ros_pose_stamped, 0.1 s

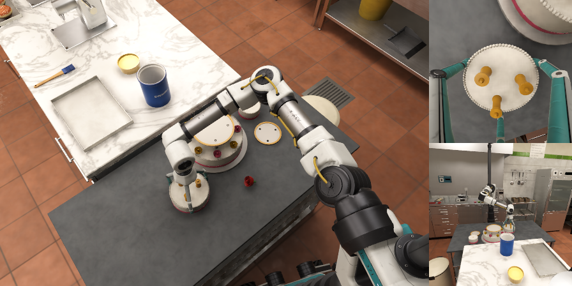R 389 -503 36, 0 0 -100, -79 62 0, 150, tips 0 -80 200, 70 41 200, -71 42 200. Base. Camera 398 22 1258, -12 -50 -86, -96 28 -3
pose: {position: {x: 0.3888, y: -0.5029, z: 0.0356}, orientation: {x: -0.437, y: 0.900, z: 0.000, w: 0.000}}
gripper: {position: 0.1499}
thumb: {thumb_x: 0.0000, thumb_y: -0.0800, thumb_z: 0.1998}
index: {index_x: 0.0703, index_y: 0.0415, index_z: 0.2003}
middle: {middle_x: -0.0711, middle_y: 0.0416, middle_z: 0.2003}
base: {forward: 0.0000, left: 0.0000, turn_left: 0.000}

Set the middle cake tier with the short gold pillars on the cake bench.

pose: {position: {x: 0.3887, y: -0.5023, z: 0.0363}, orientation: {x: -0.437, y: 0.900, z: 0.000, w: 0.001}}
gripper: {position: 0.1403}
thumb: {thumb_x: 0.0000, thumb_y: -0.0890, thumb_z: 0.1978}
index: {index_x: 0.0713, index_y: 0.0415, index_z: 0.1993}
middle: {middle_x: -0.0711, middle_y: 0.0406, middle_z: 0.1993}
base: {forward: 0.0001, left: -0.0001, turn_left: 0.000}
